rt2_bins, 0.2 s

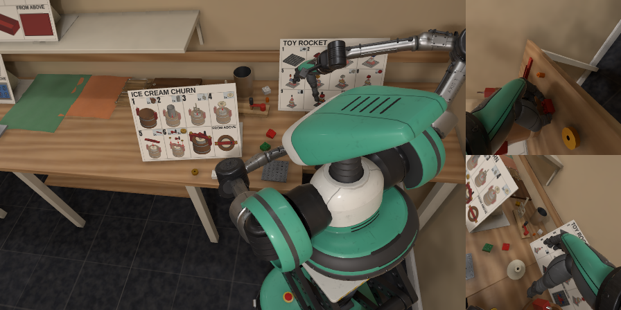R 457 -196 273, 0 0 -100, 100 0 0, 96, tips 15 -12 123, 21 106 124, 4 106 125, -13 107 122, -28 104 102. L 295 -277 19, 34 -36 -87, 72 69 0, 14, tips 15 -26 124, 16 -65 125, 7 -44 70, -10 -40 63, -21 -40 56. Base. Camera -219 371 1076, 57 -21 -79, -49 -86 -12

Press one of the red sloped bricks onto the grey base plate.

0 128 128 128 128 128 128 0 128 128 128 128 128 128 128 128 128 128 128 128 128 128 128 128 128 129 128 128 128 255 128 128 128 128 128 128 128 128 127 128 128 127 128 128 127 128 128 128
